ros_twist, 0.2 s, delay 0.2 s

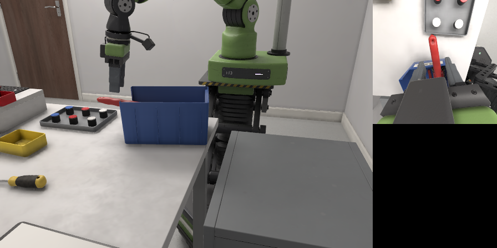R 442 -307 141, 3 -14 -99, -97 -24 1, 47. Camera 1198 106 380, -88 -24 -40, -26 97 -1

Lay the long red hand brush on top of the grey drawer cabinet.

twist: {linear: {x: -0.003, y: 0.003, z: -0.009}, angular: {x: 0.00, y: 0.00, z: 0.00}}
gripper: {position: 0.047}
